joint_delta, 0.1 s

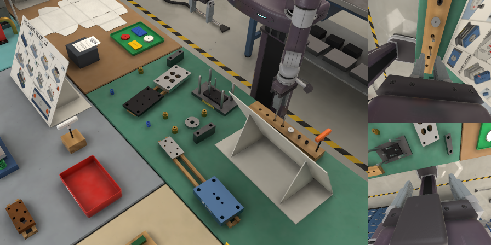R joints -18 12 7 130 0 30 18, 333 -101 1152, 0 0 -100, 0 -100 0, 94. L joints 34 25 47 98 1 9 -124, 317 362 973, 0 0 -100, 100 1 0, 26. Torso joints 877. Base. Camera 1239 919 1974, -42 -53 -74, -78 62 0

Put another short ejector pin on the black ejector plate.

R500500500499500500500500 L500521504485501490499500 B500500500
